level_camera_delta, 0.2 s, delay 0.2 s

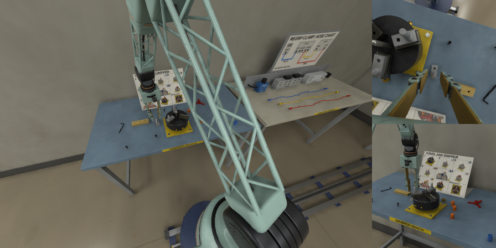R -228 659 671, 0 100 0, -91 0 -41, 44. Camera 745, 0 74 67, 100 0 0

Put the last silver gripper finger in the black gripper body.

R500503500500500501500
